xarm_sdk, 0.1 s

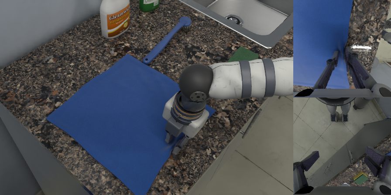R 278 39 1087, 0 0 -100, 0 100 0, 120. L 308 421 930, 5 5 -100, -68 -73 -7, 19. Camera -62 544 1578, 61 -7 -79, -5 -100 5
right.set_servo_cartesian([278.3, 39.0, 1087.0, 180.0, 0.0, -180.0])
right.set_gripper_position(850)
left.set_servo_cartesian([308.2, 421.0, 930.2, -176.1, -0.1, -42.7])
left.set_gripper_position(134)

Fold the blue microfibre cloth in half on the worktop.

right.set_servo_cartesian([278.5, 39.2, 1086.9, 180.0, 0.0, -180.0])
left.set_servo_cartesian([312.6, 425.1, 929.2, -176.6, -0.1, -42.7])
left.set_gripper_position(70)
